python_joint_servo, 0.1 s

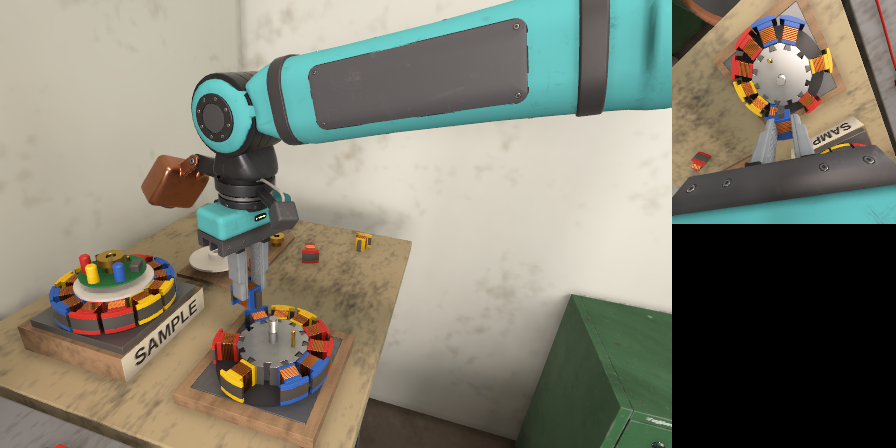R joints -7 -10 115 0 75 10, 540 55 111, 0 -1 -100, 6 100 -1, 20. Base. Camera 215 364 408, 49 -77 -42, -83 -56 6
arm.servo_j([-0.116, -0.179, 2.009, -0.006, 1.310, 0.181])
arm.gripper.move(0.020)
base.move(0.000, 0.000, 0.000)

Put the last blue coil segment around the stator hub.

arm.servo_j([-0.133, -0.168, 2.017, 0.004, 1.293, 0.114])
arm.gripper.move(0.000)
